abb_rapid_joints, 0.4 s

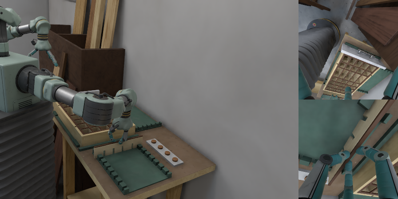R joints 82 109 -93 125 -116 90 109, 240 -500 61, 6 10 -99, 49 87 12, 21, tips 0 -4 146, 22 14 147, -22 14 148. L joints 102 43 -75 108 -127 139 42, 445 209 265, 0 0 -100, 89 45 0, 142, tips 0 109 127, 95 -55 129, -95 -55 129. Torso joints 378. Base. Camera -692 -1046 715, 85 38 -37, 44 -89 11
T_ROB_R: MoveAbsJ [81.8,108.5,-92.5,124.9,-115.6,89.5,108.6], vmax, fine, tool0;
T_ROB_R: g_MoveTo 21.2;
T_ROB_R: Set_thumb [0.0,-4.2,145.7];
T_ROB_R: Set_index [21.8,14.1,147.1];
T_ROB_R: Set_middle [-21.5,13.9,147.7];
T_ROB_L: MoveAbsJ [102.4,42.9,-75.5,107.7,-126.8,138.8,42.2], vmax, fine, tool0;
T_ROB_L: g_MoveTo 142.1;
T_ROB_L: Set_thumb [0.0,109.2,127.0];
T_ROB_L: Set_index [94.9,-54.9,129.0];
T_ROB_L: Set_middle [-94.9,-54.8,129.0];
Set_torso [378.3];
Set_base [0.0,0.0,0.0];

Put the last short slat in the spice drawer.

T_ROB_R: MoveAbsJ [82.1,109.5,-91.1,123.8,-113.2,90.3,105.9], vmax, fine, tool0;
T_ROB_R: g_MoveTo 18.2;
T_ROB_R: Set_thumb [0.0,10.3,137.1];
T_ROB_R: Set_index [20.5,0.6,143.8];
T_ROB_R: Set_middle [-19.6,-0.4,144.3];
T_ROB_L: Set_thumb [0.0,109.3,126.9];
T_ROB_L: Set_index [95.7,-55.5,128.0];
T_ROB_L: Set_middle [-95.7,-55.4,128.0];
